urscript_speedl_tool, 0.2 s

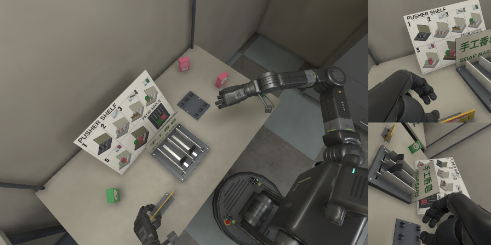R 177 816 419, -35 90 25, -87 -22 -44, 13, tips 15 33 124, 24 61 125, 6 61 125, -10 41 65, -21 40 59. L -113 851 -39, 21 89 40, 78 9 -61, 17, tips 15 -31 124, 23 -62 125, 6 -62 125, -10 -40 66, -21 -39 59. Base. Camera 995, 0 93 37, 100 0 0

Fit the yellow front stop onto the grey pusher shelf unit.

speedl(in_tool([-0.011, -0.205, -0.091, -0.04, 0.00, 0.54]), a=5) # right
rq_move(221) # right
set_thumb([0.000, 0.000, 0.000]) # right
set_index([0.000, 0.000, 0.000]) # right
set_middle([0.000, 0.000, 0.000]) # right
set_ring([0.000, 0.000, 0.000]) # right
set_little([-0.002, -0.005, 0.004]) # right
speedl(in_tool([-0.085, 0.017, 0.118, -0.37, -0.45, 0.00]), a=5) # left
rq_move(208) # left
set_thumb([0.000, 0.000, 0.000]) # left
set_index([0.000, 0.000, 0.000]) # left
set_middle([0.000, -0.006, 0.002]) # left
set_ring([0.000, 0.000, 0.000]) # left
set_little([0.000, 0.000, 0.000]) # left
set_base([0.000, 0.000, 0.00])
